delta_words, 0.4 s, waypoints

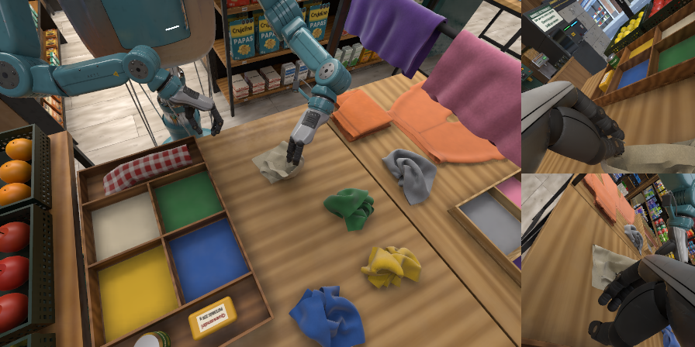R -138 515 472, 7 97 -22, 100 -6 5, 24, tips 15 28 123, 21 66 125, 4 69 125. L 108 509 371, -12 97 -23, 44 26 86, 0, tips 15 -39 125, 23 -49 125, 3 -47 124. Base. Camera 1379, 3 85 53, 100 -4 0

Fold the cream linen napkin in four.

R right 35 down 5 tipaway 3 ccw 3 tipleft 1 open 4t500497501i500502500m500500500 L right 6 down 12 near 18 tipnear 1 ccw 4t502480492i496515493m501504498 B500500500
